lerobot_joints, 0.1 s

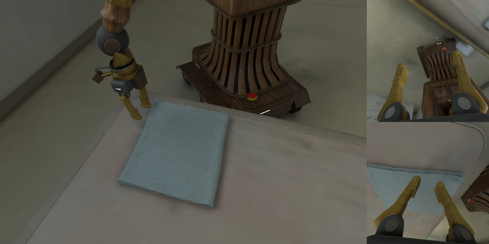R joints 125 36 -40 101 59 -29 35, 299 -562 80, 12 8 -99, -65 76 -2, 35. L joints 119 22 82 100 116 89 -104, 409 51 371, 0 0 -100, 0 -100 0, 100. Torso joints 20. Camera 795 -629 567, -61 24 -75, 42 91 -5
{"right_j1.pos": 125.1, "right_j2.pos": 35.5, "right_j3.pos": -39.5, "right_j4.pos": 101.2, "right_j5.pos": 58.8, "right_j6.pos": -28.7, "right_j7.pos": 35.1, "right_grip.pos": 35, "left_j1.pos": 119.4, "left_j2.pos": 21.9, "left_j3.pos": 81.9, "left_j4.pos": 99.6, "left_j5.pos": 116.3, "left_j6.pos": 88.7, "left_j7.pos": -104.5, "left_grip.pos": 100, "t1.pos": 19.9}

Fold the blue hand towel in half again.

{"right_j1.pos": 117.6, "right_j2.pos": 33.9, "right_j3.pos": -39.8, "right_j4.pos": 89.4, "right_j5.pos": 65.8, "right_j6.pos": -37.5, "right_j7.pos": 63.8, "right_grip.pos": 35, "left_j1.pos": 119.4, "left_j2.pos": 21.9, "left_j3.pos": 81.9, "left_j4.pos": 99.5, "left_j5.pos": 116.3, "left_j6.pos": 88.8, "left_j7.pos": -104.5, "left_grip.pos": 100, "t1.pos": 19.9}
